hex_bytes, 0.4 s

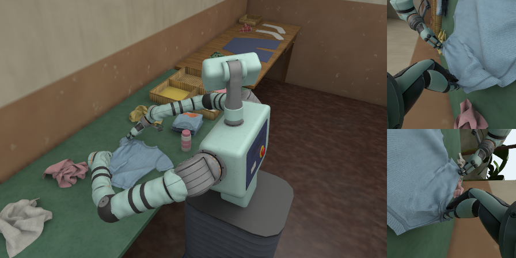R -318 941 1167, -53 80 29, -58 -9 -81, 0, tips 13 33 106, 18 45 106, 3 42 107. L -418 941 975, -53 80 28, -38 7 -92, 0, tips 12 -34 105, 18 -43 106, 4 -41 106. Base. Camera 1016, 1 60 80, 100 -2 0

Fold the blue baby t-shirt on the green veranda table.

7F58018277FD7E97F9FFF8008008008008008008008008007F28068358067E67FFFFF800800800800800800800800800800800800
